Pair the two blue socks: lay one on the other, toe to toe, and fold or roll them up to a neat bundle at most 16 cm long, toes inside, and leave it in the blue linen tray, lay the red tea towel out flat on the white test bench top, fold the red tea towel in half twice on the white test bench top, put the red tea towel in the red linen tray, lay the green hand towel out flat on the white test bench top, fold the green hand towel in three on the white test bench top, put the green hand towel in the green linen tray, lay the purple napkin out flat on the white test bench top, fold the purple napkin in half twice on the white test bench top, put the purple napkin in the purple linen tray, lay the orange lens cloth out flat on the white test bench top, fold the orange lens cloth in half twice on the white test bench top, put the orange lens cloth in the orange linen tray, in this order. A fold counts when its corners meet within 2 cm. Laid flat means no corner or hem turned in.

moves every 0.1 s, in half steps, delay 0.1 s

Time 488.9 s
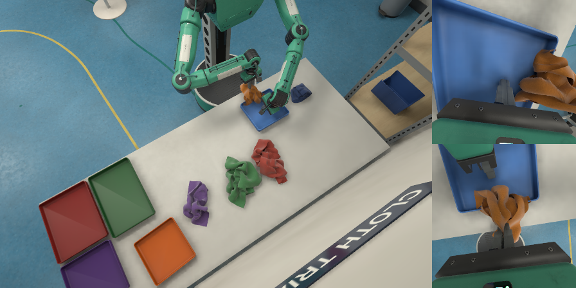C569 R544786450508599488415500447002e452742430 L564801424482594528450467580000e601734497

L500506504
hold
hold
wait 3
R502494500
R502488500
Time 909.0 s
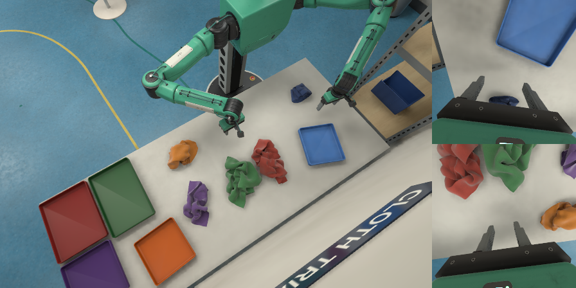C569 R513759368500600500415500447044e427712405 L640773416500600500408500461087e679679491

L456500576500490500500e506474524
L456504576500490500507e504480520
L456508578502490502500e512500522
L456506578502490502506e520514522
L456506576500490500500
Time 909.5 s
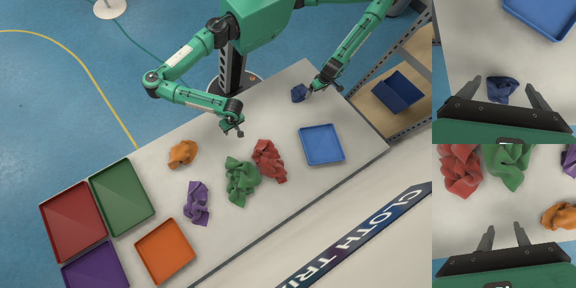C569 R513759368500600500415500447044e428711405 L629775436500600500412500453107e682675498

L458506574500490500503
L464504562500492500500
L474502544500494500500
L486502524
hold
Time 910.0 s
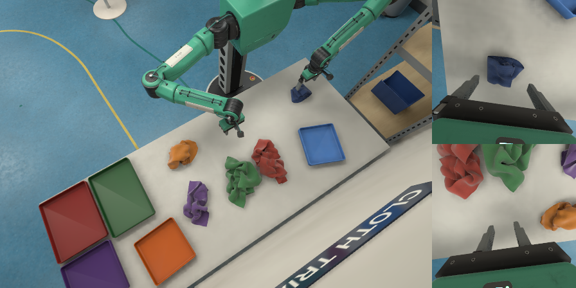C569 R513759368500600500415500447044e428711405 L620776449501600499415500447110e683674500

L500500504
hold
L500500504
L502508504500498502500
L502520504
L502532506500496500500
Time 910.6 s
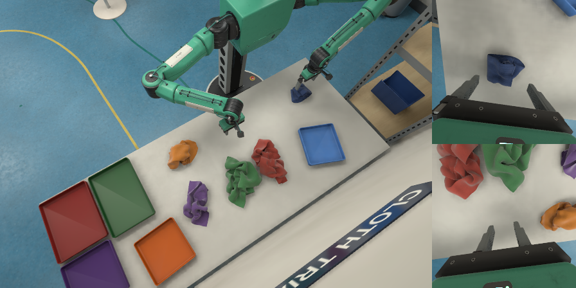C569 R513759368500600500415500447044e428711405 L620778449500600500416500446110e683676500

L504542508e506534486
L502546508500496500500e514552490
L504548508500494500500e512552492
L504548508e508542488
L502546506e510548492
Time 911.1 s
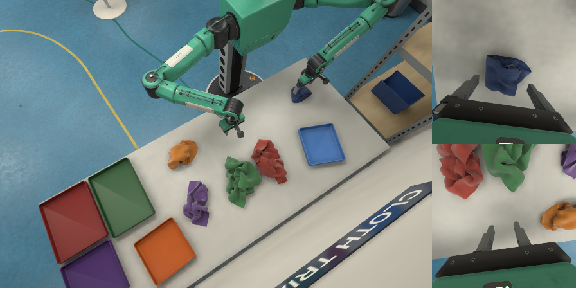C569 R513759368500600500415500447044e428712405 L621791451500600500418500443110e685686497

L500546506e514558496
L500546506e510554494
L502536502
L500528502
L500514502
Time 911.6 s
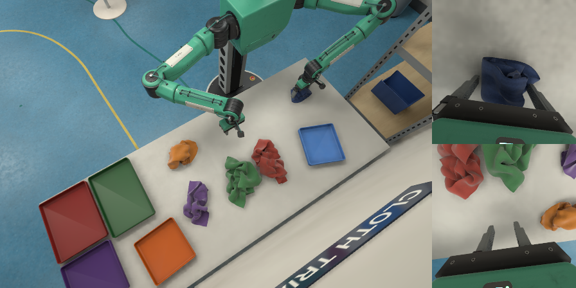C569 R513759368500600500415500447044e428711405 L621802451500600500418500443110e687697495

hold
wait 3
L500500502
L500502502
L500502502500498500490
L502500504
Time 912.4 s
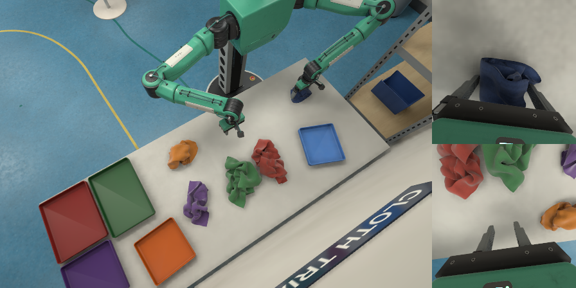C569 R513759368500600500415500447044e428711405 L621802451500600500418500442100e687698495

L502500504500500500490
hold
L498502502500500498490
L500502502
L502500504500500500490
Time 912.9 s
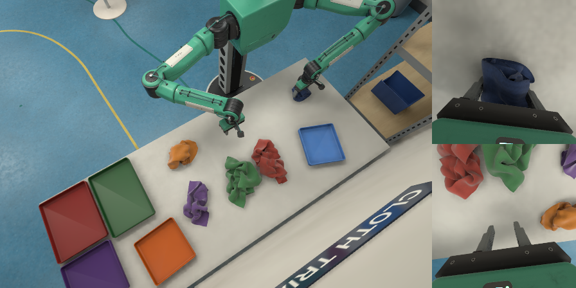C569 R513759368500600500415500447044e428711405 L621802451500600500418500442080e687698495

L502502504
L500502502500500500490
L500500502
L502502504502500498490
hold
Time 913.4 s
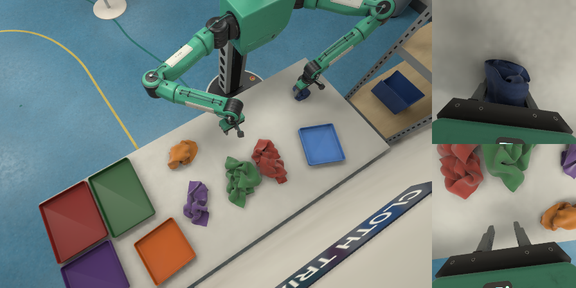C569 R513759368500600500415500447044e428711405 L621802451500600500418500442051e687698495

L500500502500500500490
L502502502500500500490
L504502504500500500494
L502502504
L498502502
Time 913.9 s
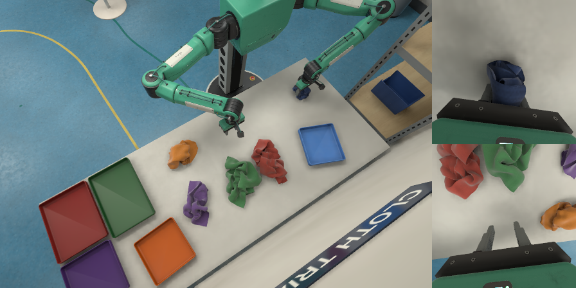C569 R513759368500600500415500447044e428711405 L621802451500600499418499443036e687698495

hold
hold
hold
L500500502500500500504
hold
L500502502500500500496
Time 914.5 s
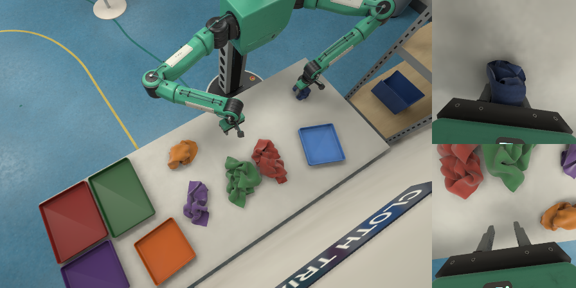C569 R513759368500600500415500447044e428711405 L621802451500600499418500442040e687698495

hold
hold
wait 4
L500500502502500500494
L500500502502500500490
L500498504
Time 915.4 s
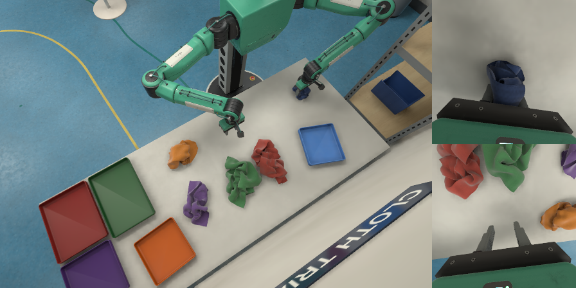C569 R513759368500600500415500447044e428711405 L621802451500600500418500443027e687698495

L502496504
L502490502
L500480498
L500466496
L502458494500500500503
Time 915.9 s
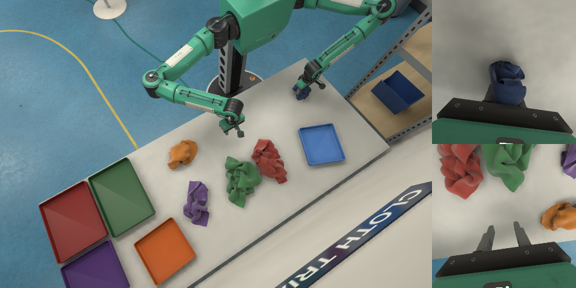C569 R513759368500600500415500447044e428711405 L621799451500600500418500443027e687697495

L500508504
L498528508500500500496
hold
hold
hold
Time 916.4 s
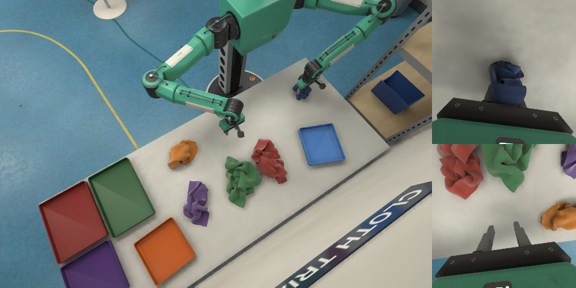C569 R513759368500600500415500447044e428711405 L621799451500600500418500442028e687697495

hold
hold
L502498502500500500494
L502494502
L502484500
L502476498500500500490
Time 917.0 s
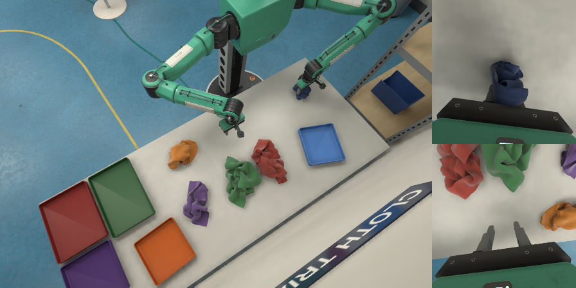C569 R513759368500600500415500447044e428711405 L621799451500600500418500442023e687697496

L502464494500500500490e498476506
L502456490500502500504e496470506
L500500502500500500500e500504498
L500520508
hold
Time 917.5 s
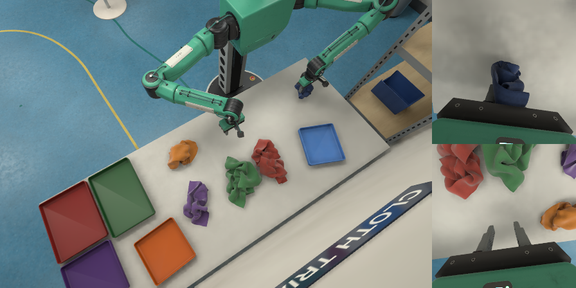C569 R513758368500600500415500447044e427711405 L621794450500600501418500443024e687694497

hold
hold
L502486494500502500500
L504474484500504500500
L508460472498506500500
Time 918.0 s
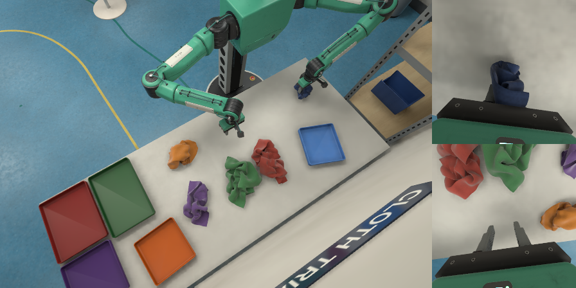C569 R513759368500600500415500447044e428711405 L622793449500600501418500443024e687693497

L510452460498508500500
L512462450500508500500
L512476442500510500500e484492476
L514490436500512500500e480500470
L512496430498512500500e480508466
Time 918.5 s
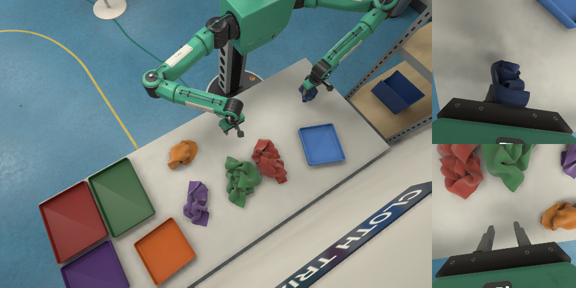C569 R513759368500600500415500447044e428711405 L624784435500600500413500450024e684689493

L512498432498510500500e480514464
L514496432500510500500
L514498432500512500500
L514498432498512500500
L514498432498512500500
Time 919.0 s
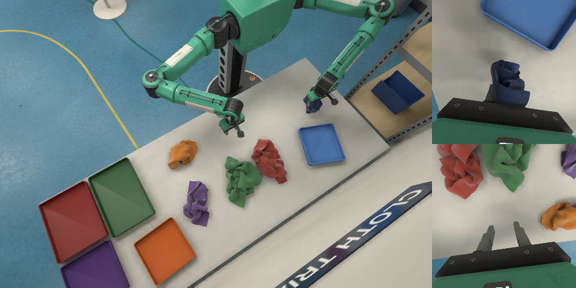C569 R513759368500600500415500447044e428711405 L628784418500600501409500458024e680692486

L514498432498512500500e470516462
L514498432498512498500e468514460
L514498432500510498500e468520460
L514498432498510500500e466522460
L514500434498512500500
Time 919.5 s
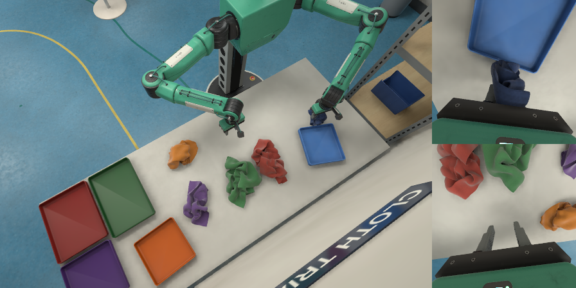C569 R513758368500600500415500447044e428711405 L631784399500600501405500468024e673697476

L514500434498512500500
L514498432498512500500
L514506434500510500500
L514512434500510498500
L516520438498508498500e440536456
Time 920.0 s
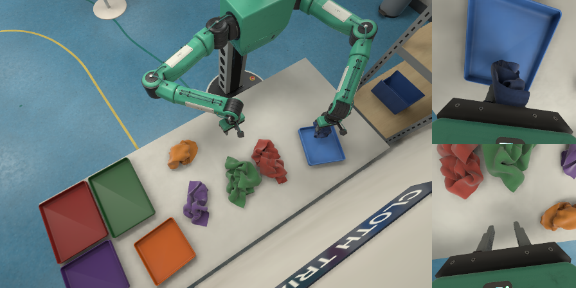C569 R513759368500600500415500447044e428711405 L635785380499600501402500478024e663704466

L516528446498508500500
L512544466
L506556484
L502552496498500498500
L500538500
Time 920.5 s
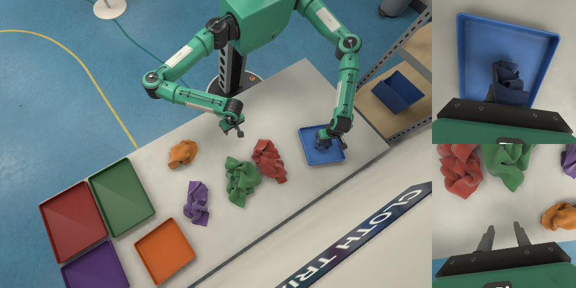C569 R513759368500600500415500447044e428712405 L638797368499600501401500483024e649717457

L500520502
hold
hold
L502500504500500500509
L502500504500500500521
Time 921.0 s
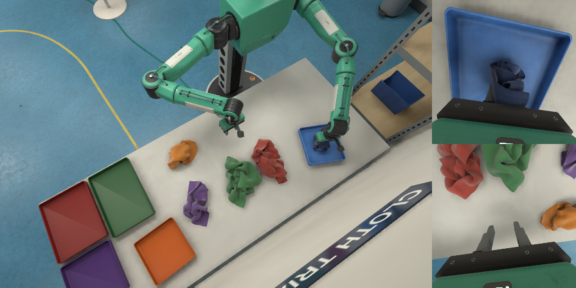C569 R513759368500600500415500447044e428712405 L638800367500600500401500483024e649719457

L498498504
L496496502500500500512
L500496502
L502498504500500500513
L502498504
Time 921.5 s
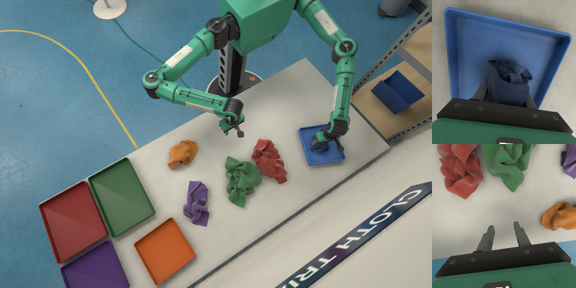C569 R513759368500600500415500447044e428712405 L638800367500600500401500483070e649719457

L498496502498500500514
L500496502
L502496504500500500514
hold
L498498504500500500510
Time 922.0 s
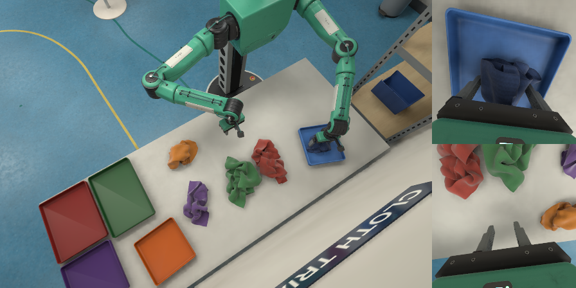C569 R513759368500600500415500447044e428712405 L638800367500600500401500483098e649719457

L500498504
L504494504
L504482502
L500470502e494482496
L498454502
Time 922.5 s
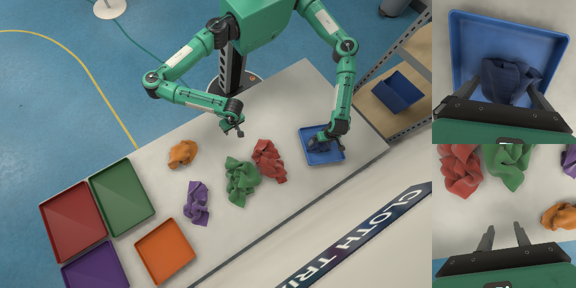C569 R513759368500600500415500447044e428711405 L638797367500600500401500483108e649717457

L498442504500500500497
L498438504
L500434504500500500497
L498436504
L498438506e498466502
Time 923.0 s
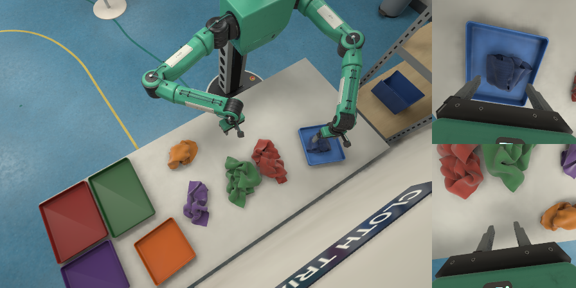C569 R513759368500600500415500447044e427711405 L638783368500600500401500483102e651709458

L498450506
L500462504
L500480502
L500492502500500500503
L500498504
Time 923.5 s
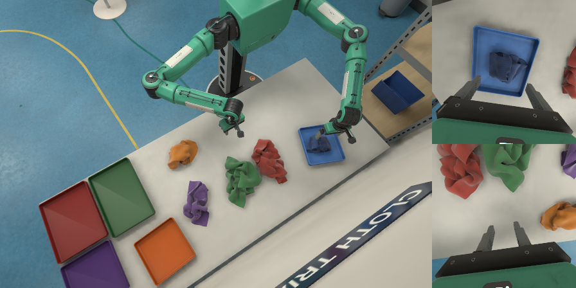C569 R513759368500600500415500447044e428712405 L637773368500600500401500483102e652703459

L500498504500500500495
hold
hold
R514498496498500500500 L488492514500496500493
R532498490496500498500 L474484526500492500480
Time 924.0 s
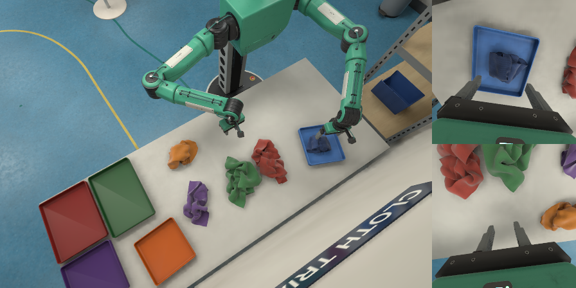C569 R514759368500600500415500447044e428712404 L636773369500600500402501482093e653702459

R550500484494500496500 L460476538498488500500
R562500478492500496500 L448470548498484502488e522464518
R568500472492500494500 L442466552500480502500e514460516
R568502472492500494505 L440468554502480500490e508464512
R568502472492500494500 L438476552502482500500e504470510
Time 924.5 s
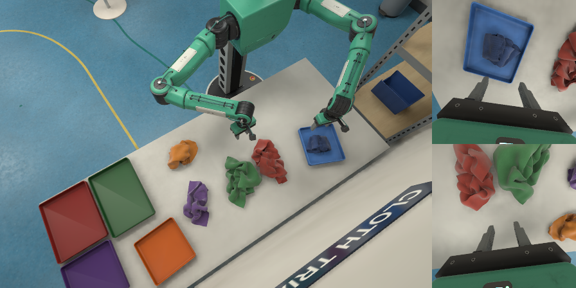C569 R530759361505600494415501447049e440712396 L623766380500600500405500468058e658692465

R570500472490500496497 L438478552500482500495e504470510
R570502474490500496500 L440488558500484502500e504478510
R568500472490500494500 L444492560500484502495e502480510
R566500472492500494500 L442498560500484500500e498482506
R564500474492500494500 L442498558500484500500e496482502
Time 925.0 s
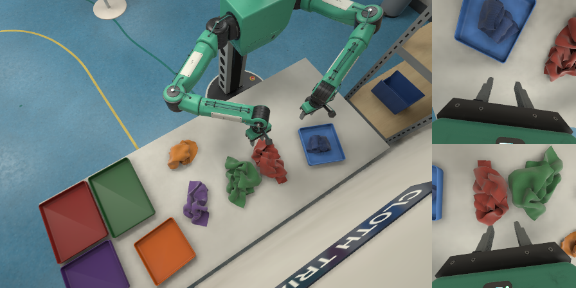C569 R548760353509599486415500447046e454713387 L607763395501600499412500453048e659684468

R552502480492500496500 L452498548502488502500e496486500
R538500488494500496500 L468498536502492502500
R522498494 L484498520500496500500
L494498508500498500503
hold
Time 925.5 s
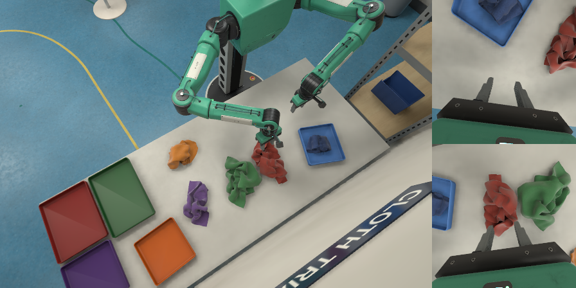C569 R557761349511598483415500447046e461713385 L599763402500600500415500447051e659681469

L500498502500500500495
hold
hold
R494496500 L494500500500508500500
R488496496 L488502496500516502500
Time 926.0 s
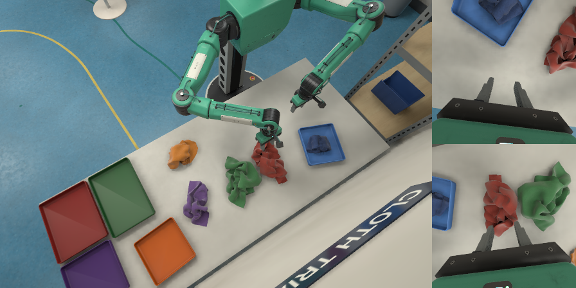C569 R556761349511598483415500447046e461713385 L598763402500600500414500449046e658681468

R482496490 L478504492500526500500
R478498488 L472506490500532500503
R474496488500500502500 L470506488500536500500
R474496486 L470506486500536500494
R476494486 L470506486498536500500
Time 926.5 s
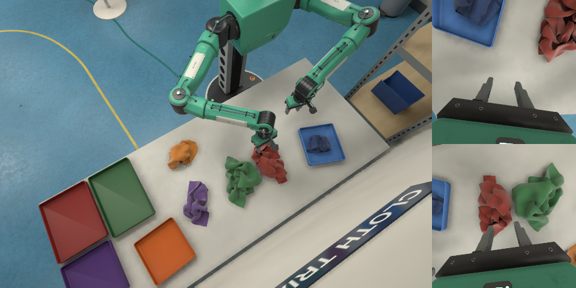C569 R550760345511598483415500447046e457713386 L591765398500600501403500476043e653686463

R476496486 L470506488498536500500e472514480
R474496486 L470506488500536500500e472512480
R474494486 L470504488500534500500e472516480
R476494486502500500500 L470504488500534500500e474518482
R476496486 L470508488500536500503e474520482
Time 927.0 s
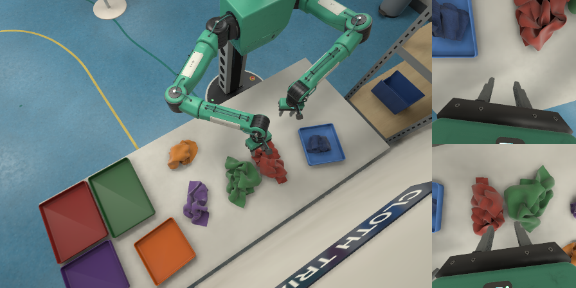C569 R544760341511598483415500447046e453713388 L584767394500600500400500505043e648688459

R476494486 L470506486498536500500e472520482
R474496488e490496504 L470506486498536500494e472520482
R474496488 L470508486500536500500e470522482
R474494486500500502503 L470510484500536500497e468520482
R474498488 L470516484500536500500e466524482
